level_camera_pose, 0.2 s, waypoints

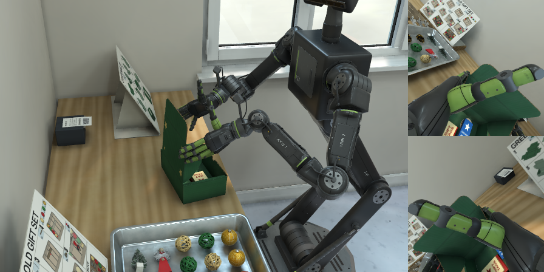R -26 773 1408, -22 32 -92, -92 26 31, 96, tips 122 2 32, 26 142 99, 6 148 107, -16 138 105, -26 64 112. L -14 773 1319, -74 32 59, 54 -25 80, 96, tips 122 -1 32, 27 -142 99, 6 -143 112, -18 -140 102, -33 -112 97. Base. Camera 1791, 1 51 86, 100 -2 0
R493693602478532408408526531096t500500500i500500500m500500500r500500500l500500500 L497693580426532559554475580096t500500500i500500500m500500500r500500500l500500500 B500500500

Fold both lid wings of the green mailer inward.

R494693601480531407408526529096t499499499i500495506m500493507l502500500 L495693580427532561555474579096t500501500m500503503r499501500l501502502
